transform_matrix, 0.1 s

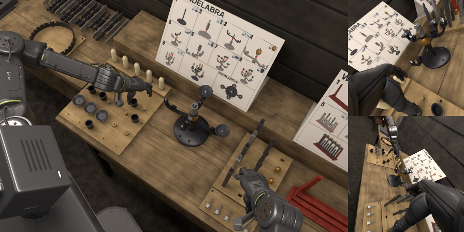R 471 -225 324, 0 0 -100, 44 90 0, 81, tips 13 -10 103, 18 89 104, 3 89 105, -11 90 102, -24 88 86. L 461 280 142, 1 -2 -100, -99 12 -1, 67, tips 13 1 104, 20 -79 106, 5 -79 105, -8 -34 55, -18 -33 50. Base. Camera 188 -290 1190, 28 37 -89, 80 -59 1
right matrix: -0.898 0.441 -0.002 0.471 0.441 0.898 0.002 -0.225 0.002 0.001 -1.000 0.324; gripper: 0.081; thumb: 0.013 -0.010 0.103; index: 0.018 0.089 0.104; middle: 0.003 0.089 0.105; ring: -0.011 0.090 0.102; little: -0.024 0.088 0.086
left matrix: -0.121 -0.993 0.009 0.461 -0.993 0.121 -0.016 0.280 0.015 -0.011 -1.000 0.142; gripper: 0.067; thumb: 0.013 0.001 0.104; index: 0.020 -0.079 0.106; middle: 0.005 -0.079 0.105; ring: -0.008 -0.034 0.055; little: -0.018 -0.033 0.050
base: 0.000 0.000 0.000

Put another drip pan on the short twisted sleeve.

left matrix: -0.224 -0.975 -0.003 0.409 -0.975 0.224 -0.009 0.314 0.010 0.001 -1.000 0.114; middle: 0.005 -0.078 0.105; ring: -0.009 -0.034 0.054; little: -0.018 -0.033 0.049
